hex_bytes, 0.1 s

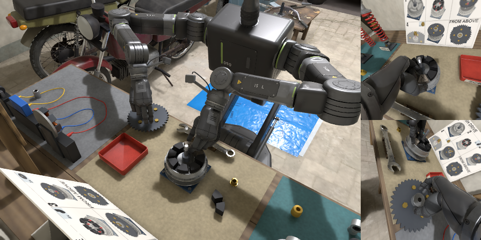R -121 668 702, 0 100 0, 15 0 -99, 48, tips 15 15 124, 23 80 125, 7 77 125, -10 41 65, -21 39 58. L 29 630 526, -44 90 0, 1 0 100, 19, tips 15 -23 125, 15 -70 125, 6 -43 74, -10 -40 66, -22 -39 59. Base. Camera 713, 0 70 71, 100 0 0

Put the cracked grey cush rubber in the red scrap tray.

800800800800800800802800800800800800800800800800800800800800800800800800800800800800CA68008008007FE7EE7FC800800800800800800800800800800800800
